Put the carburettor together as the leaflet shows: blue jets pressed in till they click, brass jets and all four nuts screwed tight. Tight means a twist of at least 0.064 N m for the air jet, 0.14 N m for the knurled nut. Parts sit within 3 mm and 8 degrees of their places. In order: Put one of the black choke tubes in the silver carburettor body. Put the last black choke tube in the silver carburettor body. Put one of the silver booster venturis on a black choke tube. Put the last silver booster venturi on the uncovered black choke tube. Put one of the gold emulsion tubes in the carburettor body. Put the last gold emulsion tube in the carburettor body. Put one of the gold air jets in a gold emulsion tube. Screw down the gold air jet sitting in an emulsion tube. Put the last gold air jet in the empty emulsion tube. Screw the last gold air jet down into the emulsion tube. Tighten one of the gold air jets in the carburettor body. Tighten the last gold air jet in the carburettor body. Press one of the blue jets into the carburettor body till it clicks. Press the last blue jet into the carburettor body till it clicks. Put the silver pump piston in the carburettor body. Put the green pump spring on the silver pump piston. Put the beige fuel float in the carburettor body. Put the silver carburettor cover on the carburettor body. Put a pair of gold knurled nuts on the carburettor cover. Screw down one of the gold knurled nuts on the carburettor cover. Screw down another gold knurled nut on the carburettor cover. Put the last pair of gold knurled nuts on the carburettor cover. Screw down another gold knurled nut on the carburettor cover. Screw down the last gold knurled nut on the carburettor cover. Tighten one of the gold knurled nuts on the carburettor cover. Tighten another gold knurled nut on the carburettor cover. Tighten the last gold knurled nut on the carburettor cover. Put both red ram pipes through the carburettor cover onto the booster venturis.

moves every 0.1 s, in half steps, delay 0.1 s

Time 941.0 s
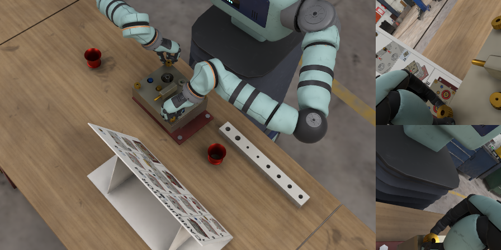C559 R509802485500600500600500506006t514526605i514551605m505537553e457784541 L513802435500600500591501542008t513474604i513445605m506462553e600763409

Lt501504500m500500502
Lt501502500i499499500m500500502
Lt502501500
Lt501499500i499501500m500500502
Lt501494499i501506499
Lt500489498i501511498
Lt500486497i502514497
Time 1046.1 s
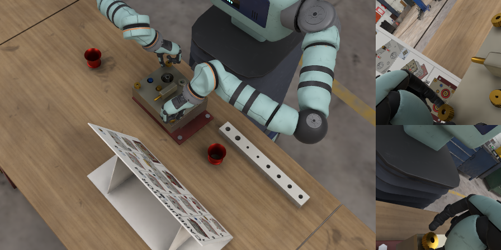C559 R510803484500600500600500506011t502522605i524554605m506537563e458785541 L513803435500600500591501542013t512479604i513442605m505464562e600763409

Rt504510499i497490498
Rt509512499i494489497
Rt510507499
Ri496494498
Rt509506499i495494498
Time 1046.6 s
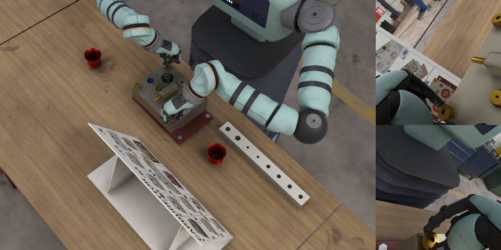C559 R509803484500600500600500506000t503529605i524546605m506537563e458785541 L513803434500600500591501542013t512479604i513442605m505464562e600763409

Rt509506498i495494497
Rt510507498i495494497
Rt511508498i495494497
Rt511509497i495493497
Rt510510497i495493497
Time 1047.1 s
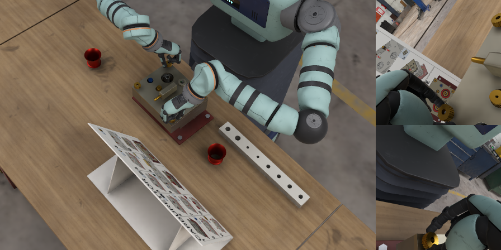C559 R510803484500600500600500506005t507525605i518549605m506537563e458785541 L513803435500600500591501542013t512479604i513442605m505464562e600763409

Rt509511497
Rt505499499i498503500
Rt503497499i499505500
Rt501496499i499506500
Rt497497500i502504500
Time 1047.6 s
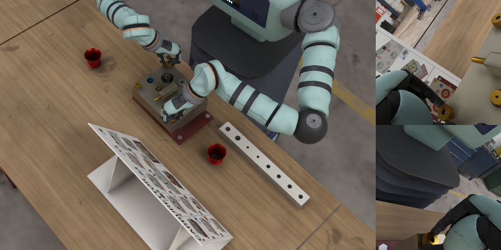C559 R510803484500600500600500506010t514522605i513554605m506537563e458785541 L513803435500600500591501542013t512479604i513442605m505464562e600763409

Rt492499500i508501500
Rt487503500i512497500
Rt487506500i512494500
Rt493508500i507493500
Rt501510500i500491499
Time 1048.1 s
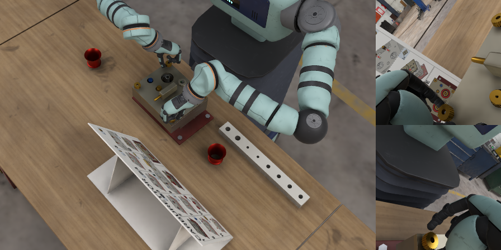C559 R510803484500600500600500506009t500523605i525553605m506537563e458785541 L513803435500600500591501542013t512479604i513442605m505464562e600763409

Rt507512499i494489497
Rt509511499i493489497
Rt509506500i495494498
R502498502
Rt510506498i496494497
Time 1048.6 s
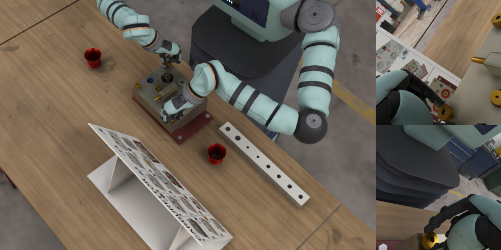C559 R510803484500600500600500506001t503529605i522547605m506537563e458785541 L513803435500600500591501542013t512479604i513442605m505464562e600763409

Rt510507498i495494497
Rt511507498i495494497
Rt511508497i495494497
Rt510510497i496493497
Rt509511497
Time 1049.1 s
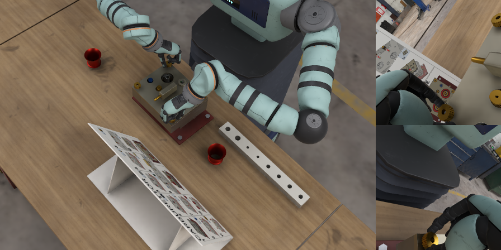C559 R510803484500600500600500506006t508525605i516550605m506537563e458785541 L513803435500600500591501542013t512479604i513442605m505464562e600763409

hold
Rt504498500i498504500
Rt503495500i498506500
Rt501495500i500506500
Rt495498499i505503500
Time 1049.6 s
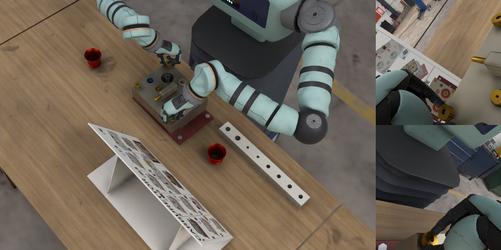C559 R510803484500600500600500506012t513521605i513555605m506537563e458785541 L513803434500600500591501542013t512479604i513442605m505464562e600763409

Rt489502499i511499500
Rt486506500i513495500
Rt490507500i509493500
Rt498509500i502492499
Rt506511499i496489498
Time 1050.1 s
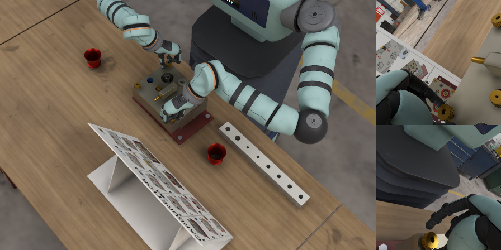C559 R510803484500600500600500506007t499525605i526552605m506537563e458785541 L513803435500600500591501542013t512479604i513442605m505464562e600763409

Rt510511499i494489497
Rt509506500i495493498
Rt509505500
Rt510505499i496494497
Rt510506498i495494497
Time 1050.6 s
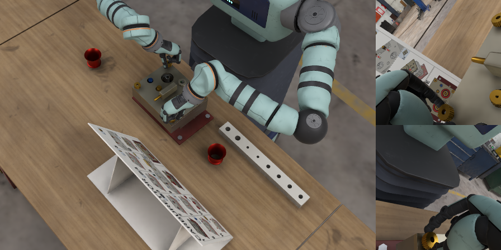C559 R510803484500600500600500506001t503528605i522547605m506537563e458785541 L513803435500600500591501542013t512479604i513442605m505464562e600763409

Rt511507498i495494497
Rt510508497i495493497
Rt510509497i496493497
Ri497492497
hold
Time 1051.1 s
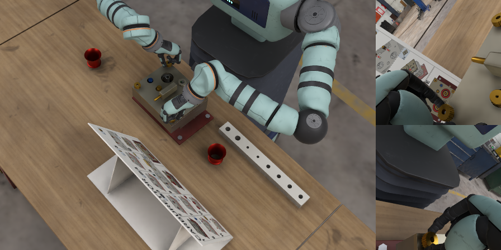C559 R510803484500600500600500506006t510525605i516550605m506537563e458785541 L513803434500600500591501542013t512479604i513442605m505464562e600763409

Rt503498500i497503500
Rt503495500i498506500
Rt501495500i498506500
Rt497497500i503504500
R500498502t491500500i509500500
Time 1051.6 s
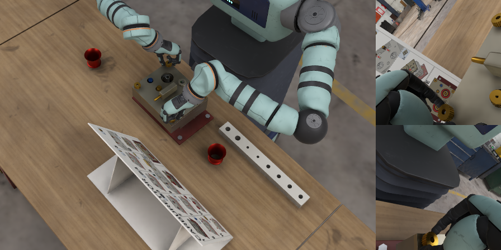C559 R510803484500600500600500506013t514520605i513556605m506537563e458785541 L513803435500600500591501542013t512479604i513442605m505464562e600763409

Rt487504500i513496500
Rt488507500i512494500
Rt494508500i505493500
Rt503510499i498491498
Rt508512499i493489497
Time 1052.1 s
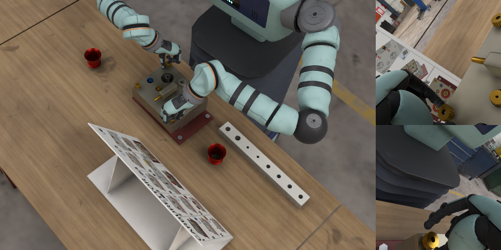C559 R509803484500600500600500506005t499526605i527550605m506537563e458785541 L513803435500600500591501542013t512479604i513442605m505464562e600763409

Rt510507499
hold
Rt509505499i496494498
Rt509506499i496494498
Rt509507498i495494497
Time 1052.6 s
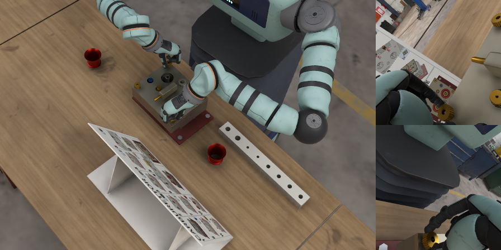C559 R509803484500600500600500506001t504528605i522547605m506537563e458785541 L513803435500600500591501542013t512479604i513442605m505464562e600763409

Rt510507498i495494497
Rt510508497i495493497
Rt510509497i496493497
hold
Rt504499500i498502500
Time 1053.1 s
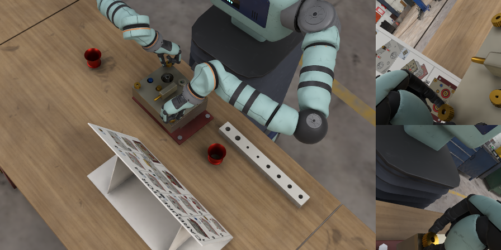C559 R510803484500600500600500506006t511525605i514551605m506537563e458785541 L513803434500600500591501542013t512479604i513442605m505464562e600763409

Rt502497500i498505500
Rt502495500i499506500
Rt499496500i501505500
Rt493498500i506502500
Rt487503500i511498500
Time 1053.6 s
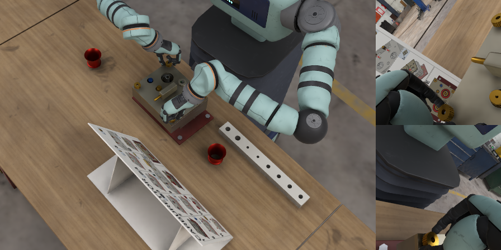C559 R509803484500600500600500506014t513520605i513557605m506537563e458785541 L513803435500600500591501542013t512479604i513442605m505464562e600763409

Rt487506500i513494500
Rt492508500i509493500
Rt500509499i501491499
Rt507511499i495489498
Rt509511499i493489497
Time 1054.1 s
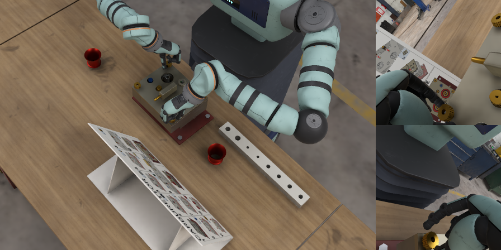C559 R509803484500600500600500506002t501528605i526548605m506537563e458785541 L513803435500600500591501542013t512479604i513442605m505464562e600763409

Rt509506500i495493498
Rt509505499
R502498502i496495497
Rt509506498i495494497
Rt510507498i495494497
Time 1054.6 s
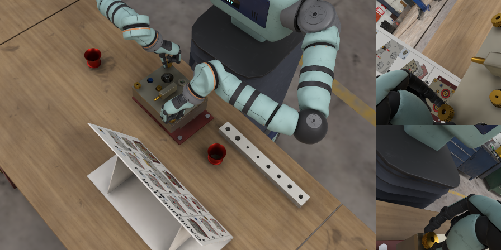C559 R510803484500600500600500506002t504528605i522547605m506537563e458785541 L513803435500600500591501542013t512479604i513442605m505464562e600763409

Rt510508497i495494497
Rt510509497i495493497
Rt509510497
Rt508511497
Rt504498500i499503500
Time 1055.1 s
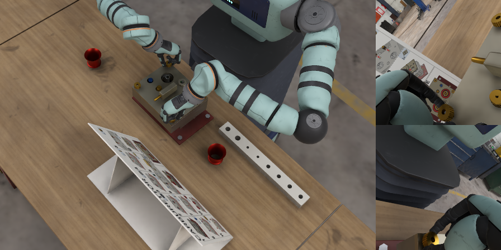C559 R510803484500600500600500506007t511524605i513551605m506537563e458785541 L513803435500600500591501542013t512479604i513442605m505464562e600763409

Rt502495500i499506500
Ri500506500
Rt495497500i504504500
Rt489501500i510500500
Rt486505500i513495500
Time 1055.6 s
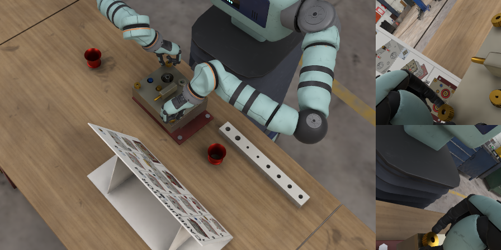C559 R510803484500600500600500506014t512520605i515557605m506537563e458785541 L513803435500600500591501542013t512479604i513442605m505464562e600763409

Rt489507500i510493500
Rt496509499i503492499
Rt505511499i497490498
Rt509512498i494489497
Rt510506500i495492498
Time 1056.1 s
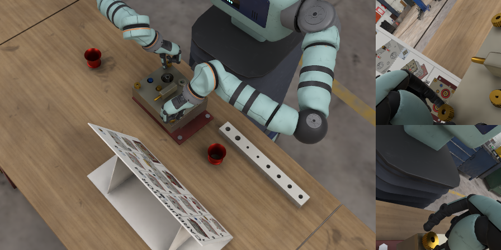C559 R509803484500600500600500506000t501529605i524547604m506537563e458785541 L513803435500600500591501542013t512479604i513442605m505464562e600763409

hold
Rt509505499i495494497
Rt509506498
Rt510507498i495494497
Rt511508497i495494497
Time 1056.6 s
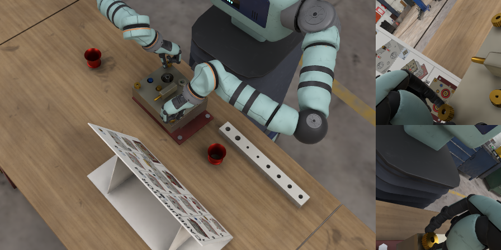C559 R510803484500600500600500506003t504527605i521548605m506537563e458785541 L513803435500600500591501542013t512479604i513442605m505464562e600763409

Ri495493497
Rt511510497i496492497
hold
Rt505499500i498502500
Rt503497500i498505500
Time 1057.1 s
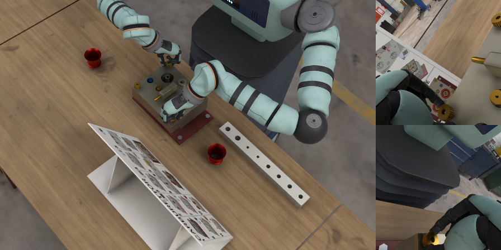C559 R510803484500600500600500506007t512524605i514551605m506537563e458785541 L513803435500600500591501542013t512479604i513442605m505464562e600763409

Rt502495500i499506500
Rt498497500i502505500
Rt491499500i507501500
Rt487504500i512497500
Rt486506500i512494500
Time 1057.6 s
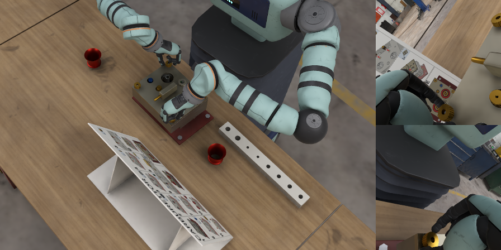C559 R510803484500600500600500506014t509520605i517557605m506537563e458785541 L513803435500600500591501542013t512479604i513442605m505464562e600763409

Rt493508500i507493500
Rt501510499i499491499
Rt508512499i494489498
Rt509511499i493489497
Rt509506500i496493498
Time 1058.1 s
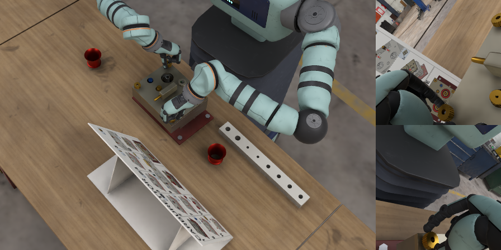C559 R509803484500600500600500506000t502530605i523547605m506537563e458785541 L513803435500600500591501542013t512479604i513442605m505464562e600763409

Rt509505499i496494497
Rt509506498i496494497
Rt510506498i495494497
Rt510507498i495494497
Rt511508497
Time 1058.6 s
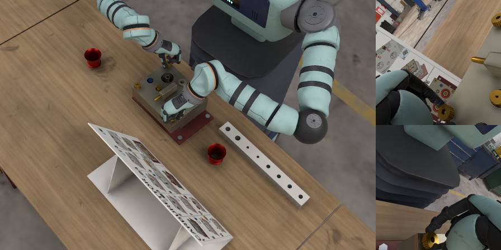C559 R510803484500600500600500506003t505527605i519549605m506537563e458785541 L513803435500600500591501542013t512479604i513442605m505464562e600763409

Ri496492497
Rt509510497
Rt508511497
Rt503498500i498504500
Rt502495500i498506500
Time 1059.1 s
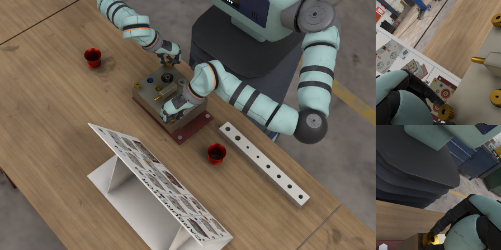C559 R510803484500600500600500506007t512524605i513551605m506537563e458785541 L513803435500600500591501542013t512479604i513442605m505464562e600763409

Rt500495500i500506500
Rt494498500i505503500
Rt489502500i511499500
Rt486506500i513495500
Rt490507500i509493500
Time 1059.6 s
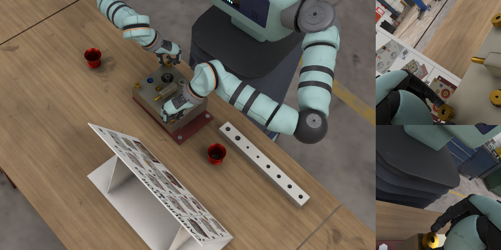C559 R510803484500600500600500506013t506521605i520556606m506537563e458785541 L513803435500600500591501542013t512479604i513442605m505464562e600763409

Rt498509499i502492499
Rt506511499i496490498
Rt510512499i494489497
Rt509506500i495493498
Rt509506499
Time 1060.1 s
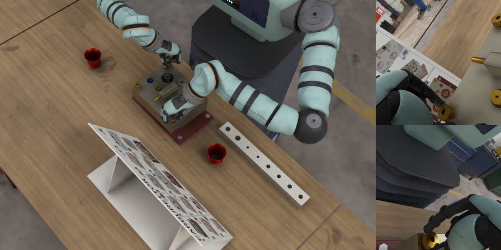C559 R509803484500600500600500506000t502529605i523547605m506537563e458785541 L513803434500600500591501542013t512479604i513442605m505464562e600763409

Rt509506498i496494497
Rt510506498i496494497
Rt510507498i495494497
Rt511508498i495494497
Ri495493497
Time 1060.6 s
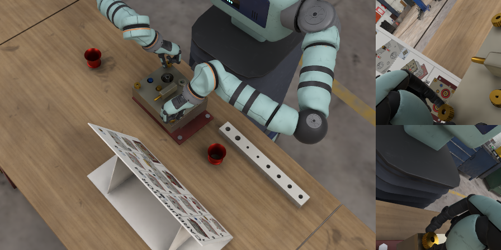C559 R510803484500600500600500506004t506526605i519549605m506537563e458785541 L513803434500600500591501542013t512479604i513442605m505464562e600763409

Rt510510497i496492497
hold
Rt505499499i498503500
Rt503496499i499506500
Rt502496500
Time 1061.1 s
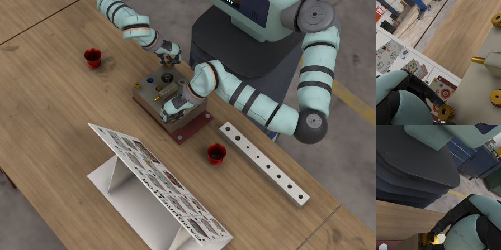C559 R509803484500600500600500506009t512523605i513552605m506537563e458785541 L513803434500600500591501542013t512479604i513442605m505464562e600763409

Rt497497500i503504500
Rt491500500i509500500
Rt487504500i513496500
Rt487507500i511494500
Rt494508500i505493499
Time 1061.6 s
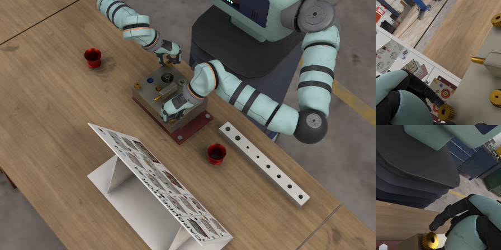C559 R510803484500600500600500506011t504522605i523555605m506537563e458785541 L513803435500600500591501542013t512479604i513442605m505464562e600763409

Rt503510499i498491498
R502498502t509512499i494488497
Rt510507500i494491498
hold
Rt510506499i496494498
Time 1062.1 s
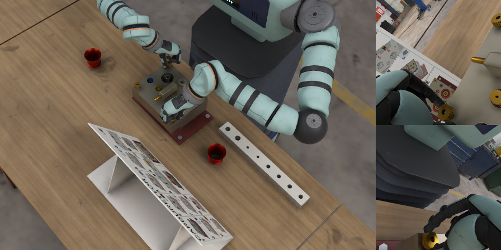C559 R510803484500600500600500506001t502528605i523547605m506537563e458785541 L513803435500600500591501542013t512479604i513442605m505464562e600763409

Ri496494497
Rt510508498i495494497
Rt511508497i495494497
Ri495493497
Rt511510497i496493497
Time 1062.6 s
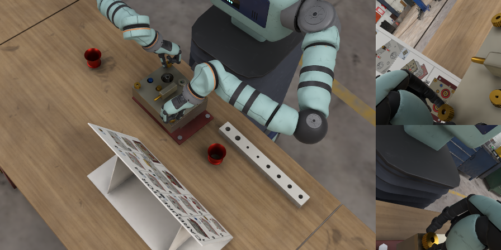C559 R510803484500600500600500506005t506526605i518549605m506537563e458785541 L513803435500600500591501542013t512479604i513442605m505464562e600763409

Ri497492497
Rt505500500i497502500
Rt503497499i498505500
Rt502495499i499506500
Rt499496500i501505500
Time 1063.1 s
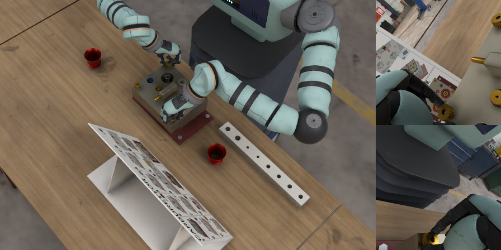C559 R510803484500600500600500506010t513522605i513553605m506537563e458785541 L513803435500600500591501542013t512479604i513442605m505464562e600763409

Rt493499500i507502500
Rt488503500i512498500
Rt487507500i513494500
Rt492508500i508493500
Rt499509500i500491499
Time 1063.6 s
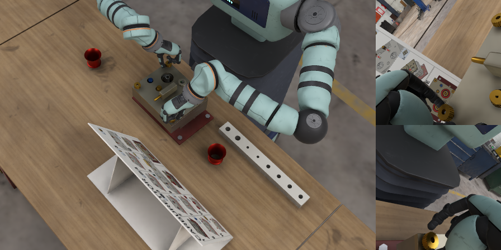C559 R510803484500600500600500506009t501523605i525554605m506537563e458785541 L513803435500600500591501542013t512479604i513442605m505464562e600763409

Rt506511499i494489497
Rt509511499i493489497
Rt510506499i496493498
Ri496494498
hold
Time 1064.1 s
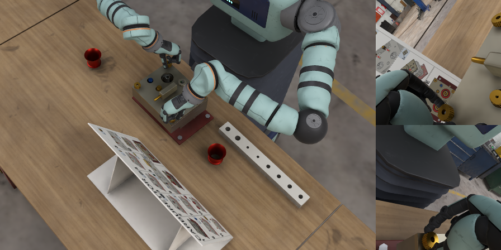C559 R510803484500600500600500506000t503529605i523547605m506537563e458785541 L513803435500600500591501542013t512479604i513442605m505464562e600763409

Rt509507498i495494497
Rt510507498i495494497
Rt511508498i495494497
Rt511509497i496493497
Rt510510497i497492497
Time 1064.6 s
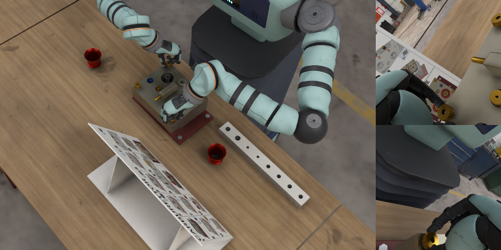C559 R510803484500600500600500506006t507525605i517550605m506537563e458785541 L513803435500600500591501542013t512479604i513442605m505464562e600763409

hold
Rt504499500i497504500
Rt503496500i498506500
Rt501496500i499506500
Rt496497500i504504500
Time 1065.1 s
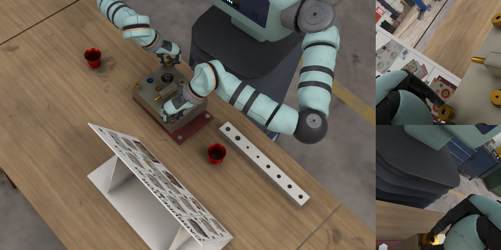C559 R510803484500600500600500506011t513522605i513554605m506537563e458785541 L513803435500600500591501542013t512479604i513442605m505464562e600763409

Rt490501500i510500500
Rt486505500i513495500
Rt489507500i511493500
Rt496508499i504492499
Rt505510499i497490498
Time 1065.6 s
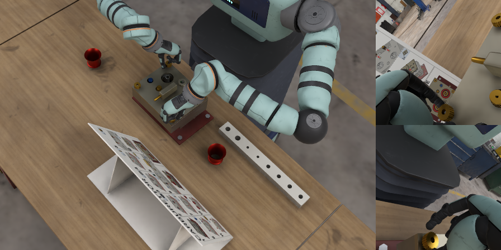C559 R510803484500600500600500506007t499524605i526552605m506537563e458785541 L513803435500600500591501542013t512479604i513442605m505464562e600763409

Rt509512499i493489497
Rt509507500i494492498
Ri496494498
Rt508506499
Rt508506499i497494498
Rt509506498
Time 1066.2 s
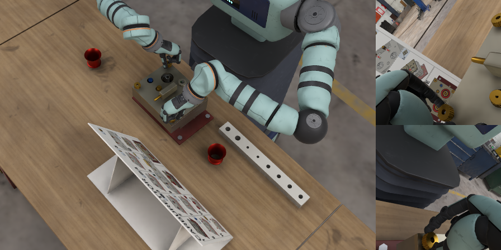C559 R510803484500600500600500506001t503528605i522547605m506537563e458785541 L513803435500600500591501542013t512479604i513442605m505464562e600763409

Ri496494497
Ri496494497
Rt508508499
Rt508508498i497494497
Rt501499500i500503500
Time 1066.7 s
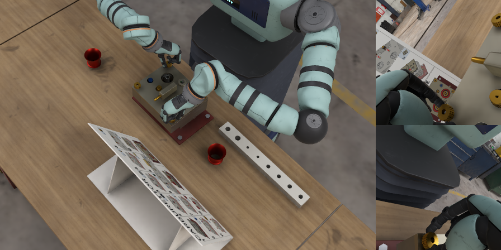C559 R510803484500600500600500506004t505526605i520549605m506537563e458785541 L513803435500600500591501542013t512479604i513442605m505464562e600763409

Rt499497500i502505500
Rt498496500i503506500
Rt497498500i503503500
Rt496500500i504500500
Rt495503500i505497500
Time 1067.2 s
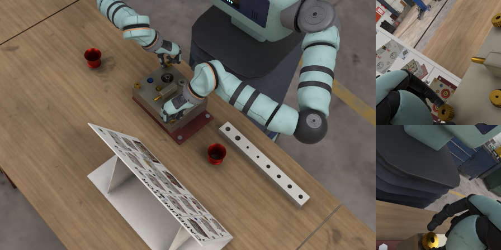C559 R510803484500600500600500506010t503522605i522554605m506537563e458785541 L513803435500600500591501542013t512479604i513442605m505464562e600763409

Rt495504500i505496500
Rt499505500i502495500
Rt504508500i497493499
Rt509511499i493490497
Rt509510499i493490497
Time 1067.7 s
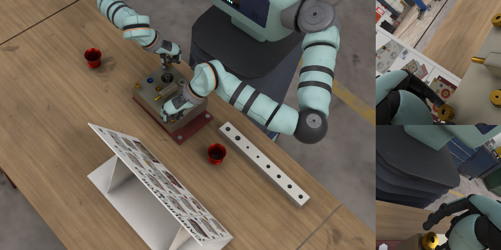C559 R510803484500600500600500506001t500529605i525547605m506537563e458785541 L513803435500600500591501542013t512479604i513442605m505464562e600763409

Rt509506499i496494498
hold
R502498502i497494498
hold
hold
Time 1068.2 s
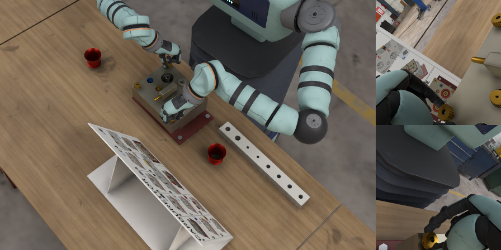C559 R510803484500600500600500506001t503529605i522547605m506537563e458785541 L513803434500600500591501542013t512479604i513442605m505464562e600763409

Ri497494498
Rt507506499
Rt508506499
hold
Rt503507499i499495498
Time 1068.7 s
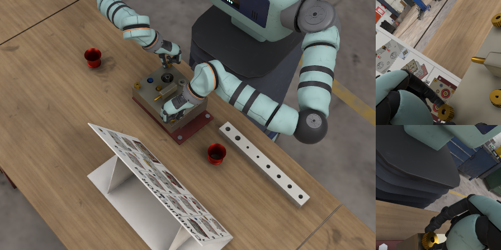C559 R510803484500600500600500506002t504528605i521547605m506537563e458785541 L513803435500600500591501542013t512479604i513442605m505464562e600763409

Rt498501500i503501500
Rt495497500i505505500
Rt497496500i502506500
Rt502494500i497507500
Rt508494500i492506500
